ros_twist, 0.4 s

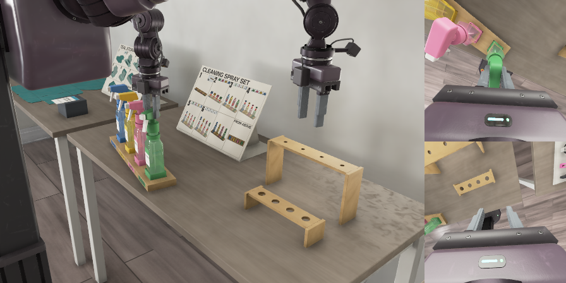R 475 -348 364, -1 0 -100, -27 -96 0, 50. L 391 194 242, 0 0 -100, 34 -94 0, 23. Base. Camera -239 -880 679, 58 71 -40, 78 -63 0

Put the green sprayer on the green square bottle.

right_twist: {linear: {x: 0.000, y: 0.000, z: 0.000}, angular: {x: 0.00, y: 0.00, z: 0.00}}
right_gripper: {position: 0.050}
left_twist: {linear: {x: 0.000, y: -0.001, z: 0.000}, angular: {x: 0.00, y: 0.02, z: -1.95}}
left_gripper: {position: 0.000}
cmd_vel: {linear: {x: 0.000, y: 0.000}, angular: {z: 0.000}}
